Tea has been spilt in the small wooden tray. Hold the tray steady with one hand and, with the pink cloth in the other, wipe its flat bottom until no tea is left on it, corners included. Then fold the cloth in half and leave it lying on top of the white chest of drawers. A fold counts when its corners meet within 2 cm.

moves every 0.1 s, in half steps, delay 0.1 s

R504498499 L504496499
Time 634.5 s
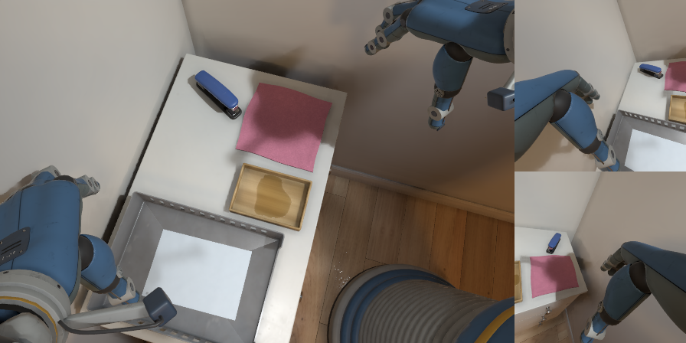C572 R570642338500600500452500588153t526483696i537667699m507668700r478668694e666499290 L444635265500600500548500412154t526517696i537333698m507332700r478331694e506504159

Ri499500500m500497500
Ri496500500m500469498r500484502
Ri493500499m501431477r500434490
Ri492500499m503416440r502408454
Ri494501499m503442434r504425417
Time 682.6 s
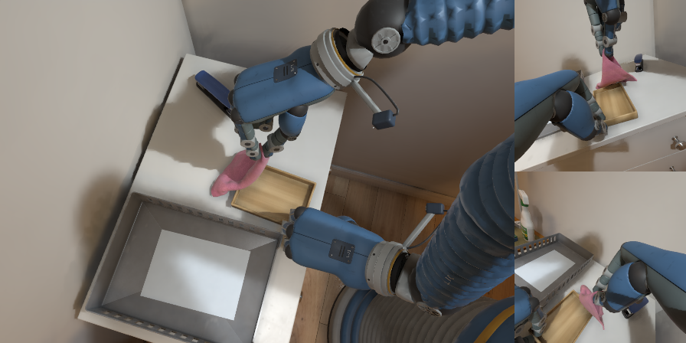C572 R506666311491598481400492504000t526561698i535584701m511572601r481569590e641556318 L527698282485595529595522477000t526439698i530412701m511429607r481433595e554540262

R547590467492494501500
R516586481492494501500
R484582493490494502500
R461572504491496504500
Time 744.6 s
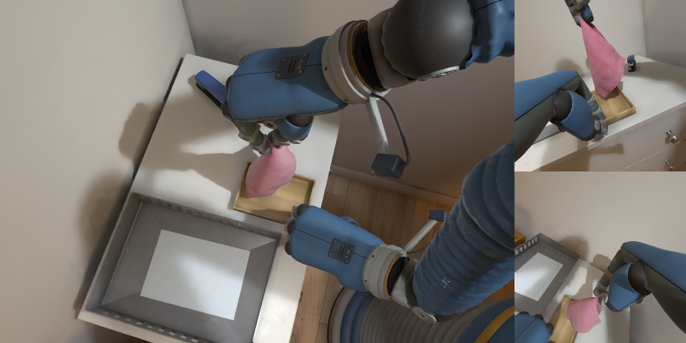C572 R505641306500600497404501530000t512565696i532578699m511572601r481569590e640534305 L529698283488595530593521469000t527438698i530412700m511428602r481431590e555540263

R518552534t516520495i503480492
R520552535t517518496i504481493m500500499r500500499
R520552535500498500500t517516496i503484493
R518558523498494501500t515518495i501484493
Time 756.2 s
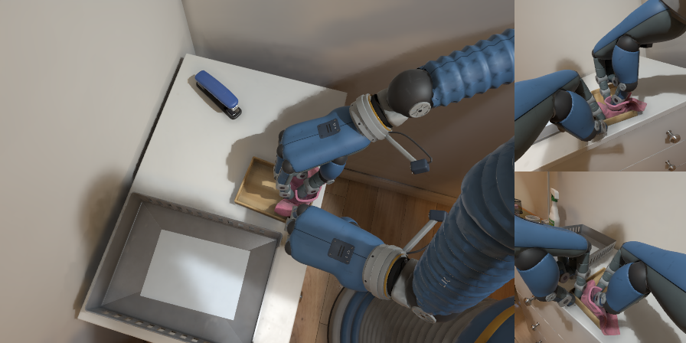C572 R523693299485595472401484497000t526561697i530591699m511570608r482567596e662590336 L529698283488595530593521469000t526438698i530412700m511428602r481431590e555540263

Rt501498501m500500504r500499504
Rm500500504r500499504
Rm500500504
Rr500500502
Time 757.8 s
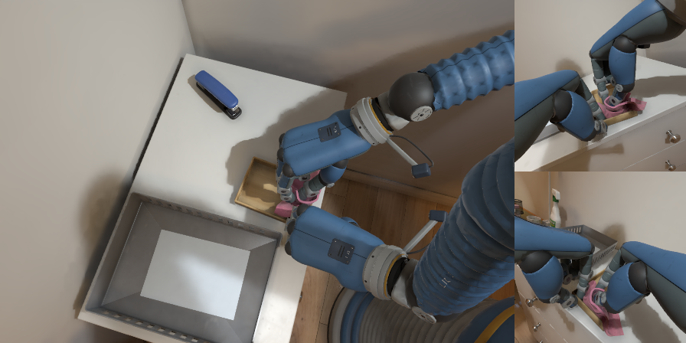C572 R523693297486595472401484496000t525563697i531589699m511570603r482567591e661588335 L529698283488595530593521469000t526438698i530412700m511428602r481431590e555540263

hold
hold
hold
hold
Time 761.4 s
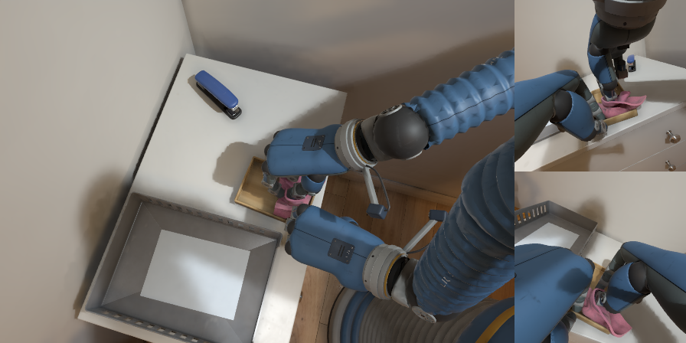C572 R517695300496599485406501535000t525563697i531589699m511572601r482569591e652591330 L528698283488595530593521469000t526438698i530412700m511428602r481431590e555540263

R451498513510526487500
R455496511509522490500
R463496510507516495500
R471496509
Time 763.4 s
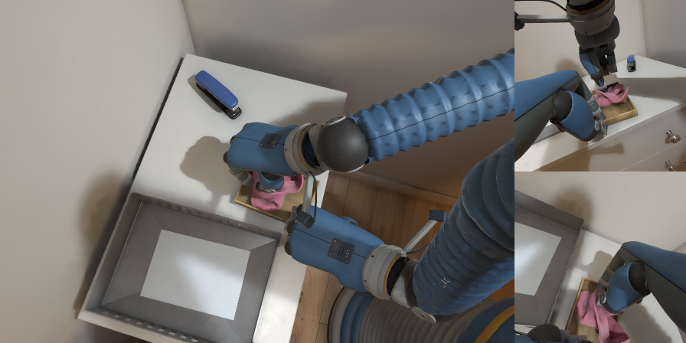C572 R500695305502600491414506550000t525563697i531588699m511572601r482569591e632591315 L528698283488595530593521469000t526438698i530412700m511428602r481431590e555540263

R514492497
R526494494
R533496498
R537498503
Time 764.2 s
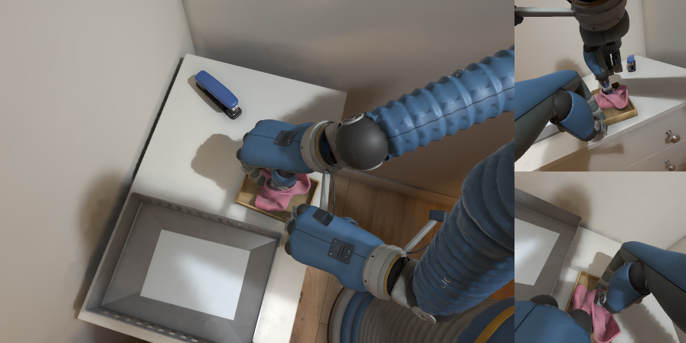C572 R507695307501600492414505550000t525563697i531589699m511572601r482569591e637589320 L529698283488595530593521469000t526438698i530412700m511428602r481431590e555540263

R510494531
R496494523
R485498517
R481498512
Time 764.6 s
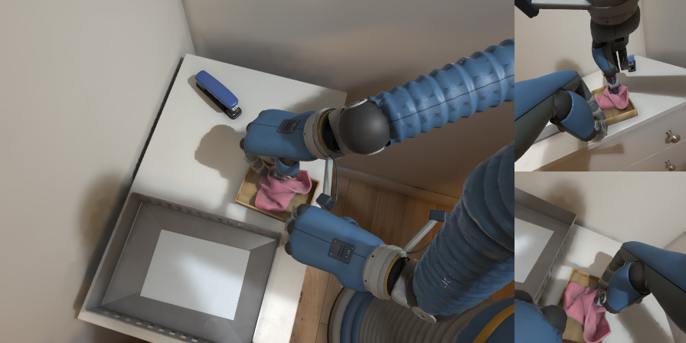C572 R508695312501600491414506550000t525563697i531589699m511572601r482569591e639590321 L529698283488595530593521469000t526438698i530412700m511428602r481431590e555540262

R483500511
R488500509
R495502508
R501504504
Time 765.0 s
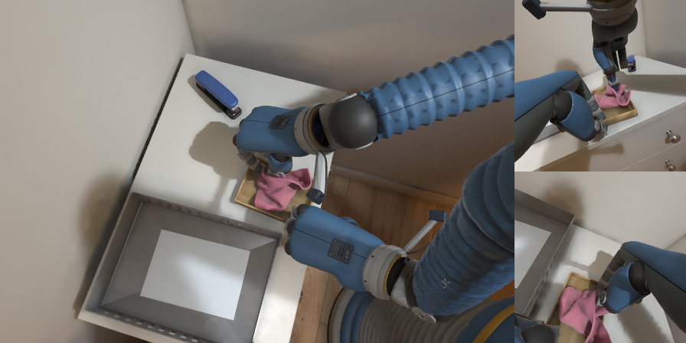C572 R505695314502600490414506550000t525563697i531589699m511572601r482569591e637591319 L528698283488595530593521469000t526438698i530412700m511428602r481431590e555540262

R507504502
R510504498
R512502498
R513498495
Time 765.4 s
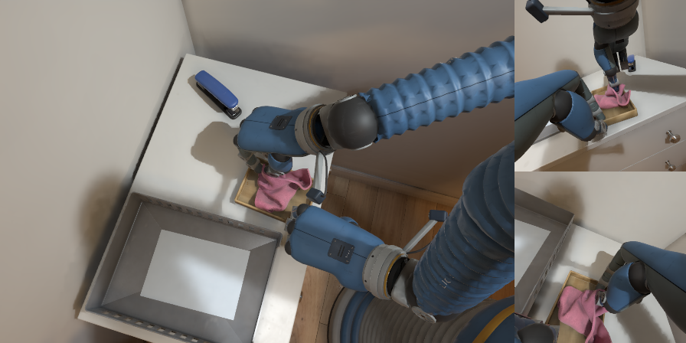C572 R505696314501600491414506550000t525563697i531589699m511572601r482569591e637591320 L529698283488595530593521469000t526438698i530412700m511428602r481431590e555540262

hold
hold
R502498499
R498498501
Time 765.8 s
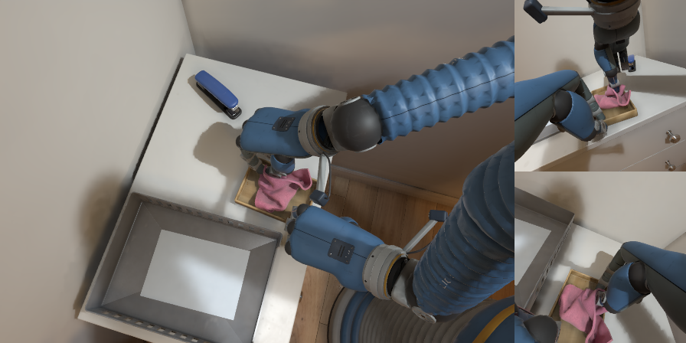C572 R506696314501600491414505550000t525563697i531589699m511572601r482569591e638590321 L529698283488595530593521469000t526438698i530412700m511428602r481431590e555540262

R496498500
R496498500
R503496497
R512492493e501512502
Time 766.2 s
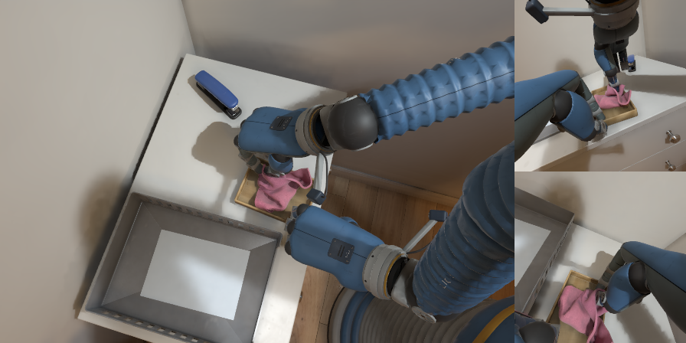C572 R505697314502600491414506550000t525563697i531589699m511572601r482569591e637591320 L528698283488595530593521469000t526438698i530412700m511428602r481431590e555540262

R522490489
R527488485501498502500
R525492488
hold
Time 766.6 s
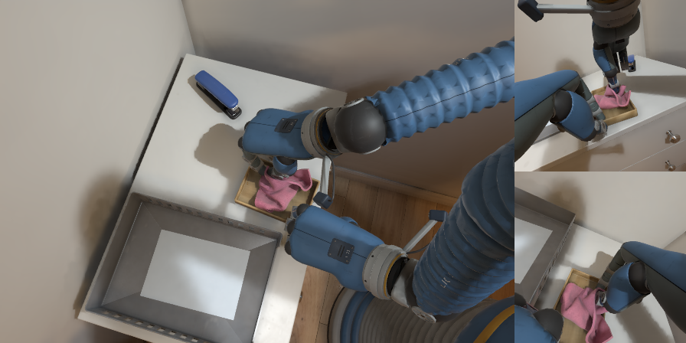C572 R509695312500600492413505550000t525563697i531589699m511572601r482569591e640590322 L529698283488595530593521469000t526438698i530412700m511428602r481431590e555540263

hold
hold
hold
hold
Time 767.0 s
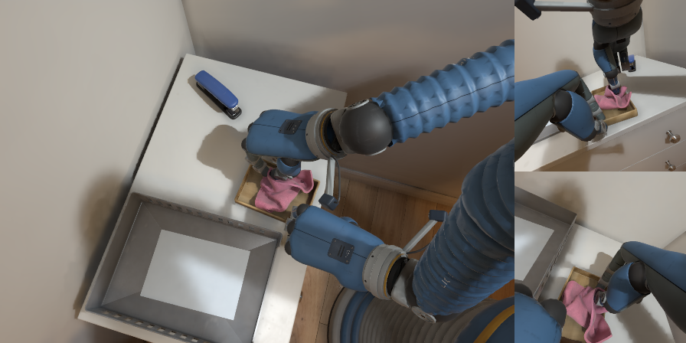C572 R509695312501600491413505549000t525563697i531589699m511572601r482569591e640589322 L528698283488595530593521469000t526438698i530412700m511428602r481431590e555540263

hold
R523496487496488506500
R546494474494474513500
R564494466493464520500e588518560
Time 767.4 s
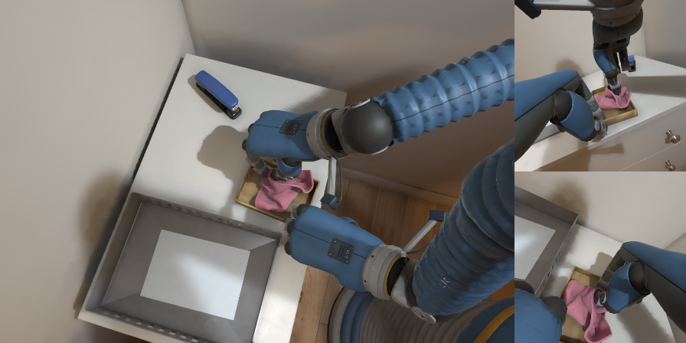C572 R510695311500600490412505547000t525563697i531589699m511572602r482569591e641589323 L528698283488595530593521469000t526438698i530412700m511428602r481431590e555540263

R573494461490460523500e602526563
R572496459487458522500e596528555
R568498461488460520500e588524545
R549496472490470513500e556514528
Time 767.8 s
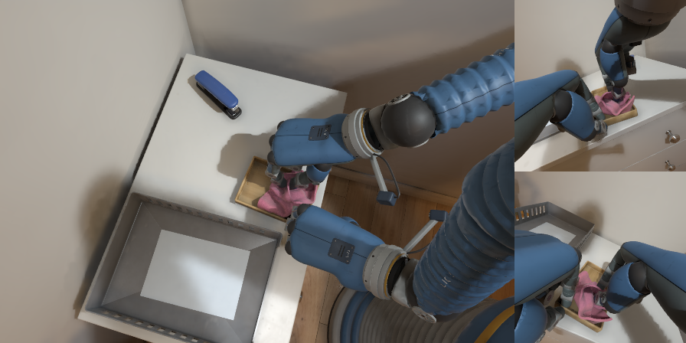C572 R520695304490598486404494526000t526563697i531589699m511572602r482569591e657592333 L529698283488595530593521469000t526438698i530412700m511428602r481431590e555540263

R530498482
hold
R507498495497498499500
hold
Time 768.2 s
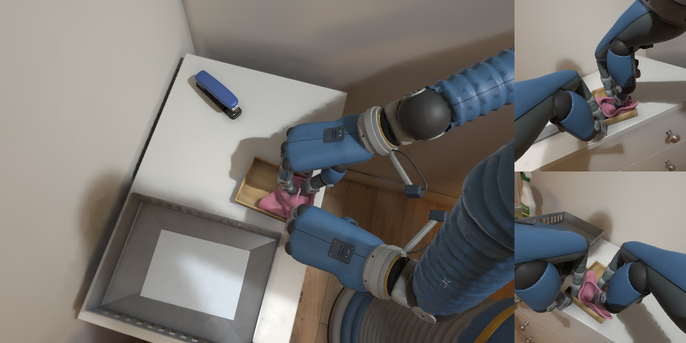C572 R524695302487597482402490517000t526563697i531589699m511572602r482569591e664594337 L529698283488595530593521469000t526438698i530412700m511428602r481431590e555540263

hold
hold
hold
hold
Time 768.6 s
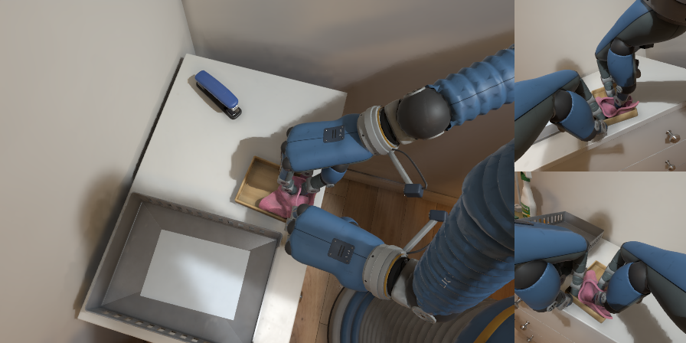C572 R525695302487597481402490517000t526563697i531589699m511572602r482569591e665593337 L529698283488595530593521469000t526438698i530412700m511428602r481431590e555540263

hold
R502470495504504494500
R500442494510510487500
R497410493517514483500
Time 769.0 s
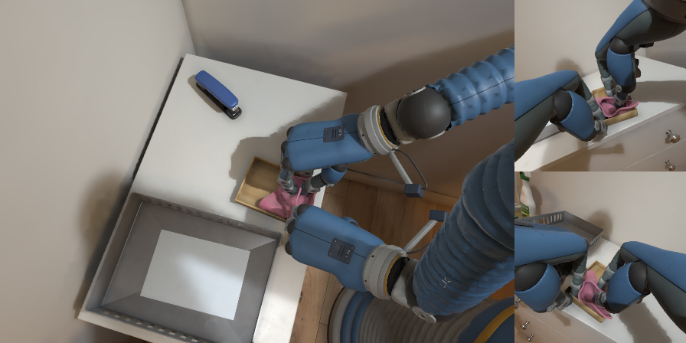C572 R525692302489598483402492518000t526563697i531589699m511572602r482569591e663590336 L529698283488595530593521469000t526438698i530412700m511428602r481431590e555540263

R495396491521518477500e440400468
R493388492524520473500e429392455
R489382494525522471500e421386441
R489378498527522470500e417388429
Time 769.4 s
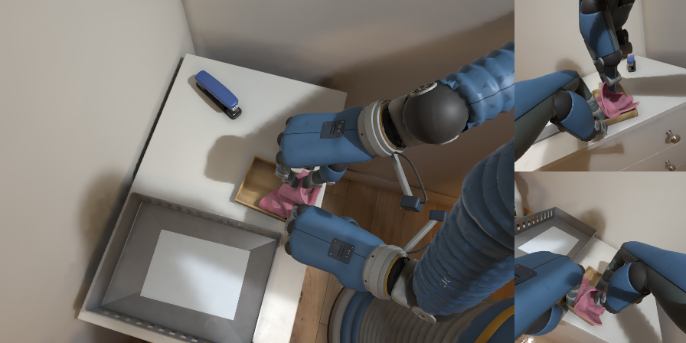C572 R524677301499600493404501528000t526563697i531589699m511572602r482569591e657578333 L528698283488595530593521469000t526438698i530412700m511428602r481431590e555540263

R489376504527522470500e421396423
R491374516525524475500e436408428
R495374530522524481500e452420437
R499378548517522489500e474434456
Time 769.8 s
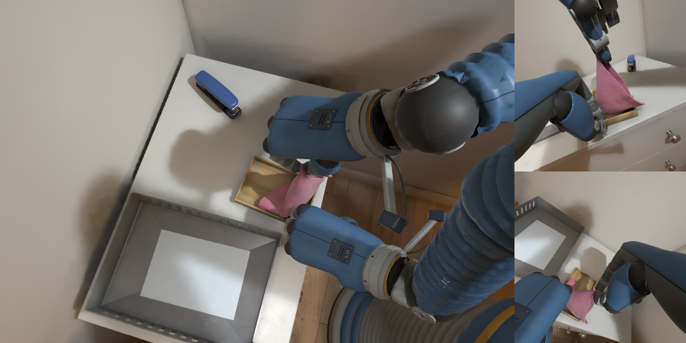C572 R523658304514599506409510541000t525563697i531589699m511572602r482569591e646559322 L528698283488595530593521469000t526438698i530412700m511428602r481431590e555540263

R502384561514522497500e491446471
R505396573511520502500e506458487
R507406579510520505500e510468494
R510422580509520507500e513476499
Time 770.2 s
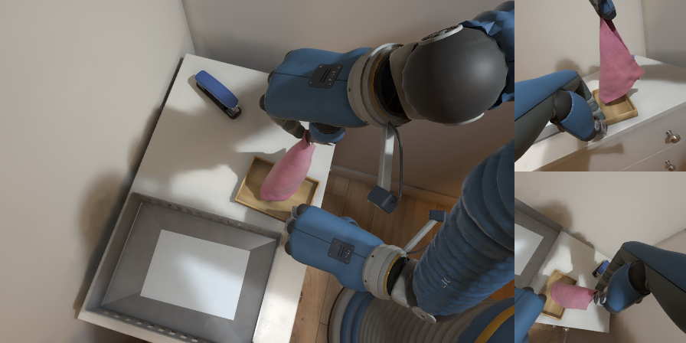C572 R523639316517598512416508554000t525563697i531589699m511572602r482569591e645546317 L529698283488595530593521469000t526438698i530412700m511428602r481431590e555540263

R512438579509520507500e514484503
R515458578509520507500
R516472575509520507500
R515484554
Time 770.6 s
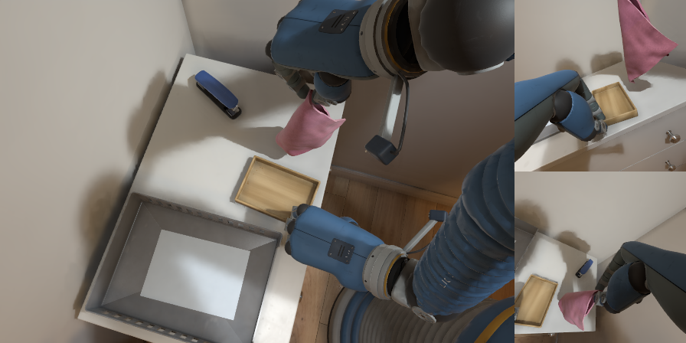C572 R524631327515598514422503562000t525563697i531589699m511572602r482569591e648543317 L529698283488595530593521469000t526438698i530412700m511428602r481431590e555540263

R510490531505508502500
hold
hold
R503496497
